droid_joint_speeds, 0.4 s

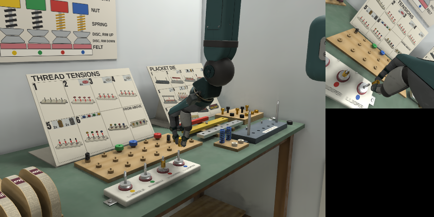R joints 2 57 121 -36 0, 536 0 84, 2 0 -100, 100 -3 2, 1, tips 15 34 125, 16 56 126, 6 44 67. Torso joints 804. Camera -18 574 341, 72 -66 -20, -68 -74 0

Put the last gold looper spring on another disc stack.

[-0.03, 0.00, 0.03, -0.04, 0.02, 1.00, 0.000, 0.000, 0.000, 0.000, 0.000, 0.000, 0.000, 0.000, 0.000, 0.000]
